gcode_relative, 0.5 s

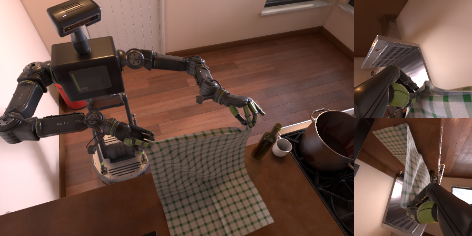R 565 177 1272, 70 57 42, 4 56 -83, 0, tips 14 39 125, 21 51 126, 4 49 126, -13 47 122, -27 48 109. L 581 558 1275, 84 25 -48, -33 -46 -82, 0, tips 15 -36 125, 22 -51 126, 3 -52 126, -12 -47 122, -27 -90 109. Camera 929 140 1946, -55 20 -81, 30 95 3

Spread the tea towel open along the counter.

T1 G91 G1 X-5.1 Y-4.3 Z91.7 A5.5 B-5.1 C-0.5 S0.0
T2 G91 G1 X-5.2 Y-4.1 Z92.5 A0.8 B-2.8 C-1.7 S0.0
